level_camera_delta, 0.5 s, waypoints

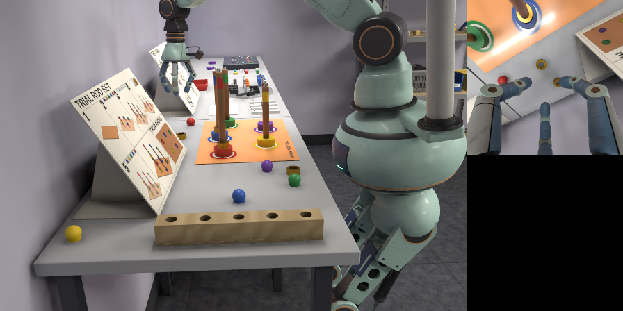R -197 266 1336, -5 100 -6, -85 -7 -53, 52, tips 0 -33 146, 30 17 147, -29 17 146. Base. Camera 433, -1 35 94, 100 4 0

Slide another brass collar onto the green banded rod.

R499627501506502494499t500499500i500500500m500500500 B500500500
